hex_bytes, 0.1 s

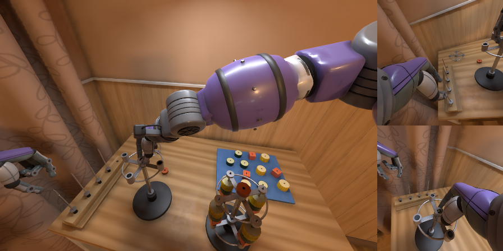R -134 306 271, -30 94 -18, -55 -2 83, 9, tips 17 31 124, 15 64 125, 7 45 63, -10 43 56. L -376 322 212, 26 97 0, 6 -1 -100, 17, tips 15 -25 125, 16 -69 125, 6 -44 74, -10 -40 66. Base. Camera 533, 0 57 82, 100 0 0

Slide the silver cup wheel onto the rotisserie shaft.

80580480580280C7E3FFF800800800800800800800800800800800800800800800800800800D35800800800800800800800800800800800800800800800
